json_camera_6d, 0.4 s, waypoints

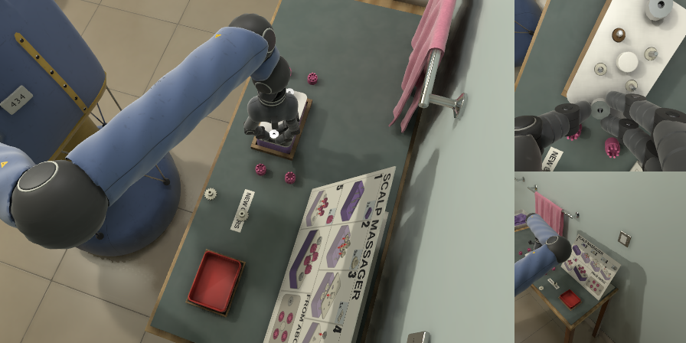R 42 -93 1145, 6 36 93, 99 -11 -2, 13, tips 0 -22 176, 15 15 178, -15 11 178. Camera 1114, -5 -37 -93
{"arm": {"position": [0.042, -0.093, 1.145], "rotation": [-0.097, -0.925, 0.368, 0.994, -0.111, -0.018], "gripper": 0.013, "thumb": [0.000, -0.022, 0.176], "index": [0.015, 0.015, 0.178], "middle": [-0.015, 0.011, 0.178]}}

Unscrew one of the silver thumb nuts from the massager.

{"arm": {"position": [0.041, -0.094, 1.144], "rotation": [-0.457, -0.820, 0.344, 0.888, -0.444, 0.122], "gripper": 0.000, "thumb": [0.000, -0.016, 0.174], "index": [0.015, 0.008, 0.176], "middle": [-0.015, 0.007, 0.176]}}
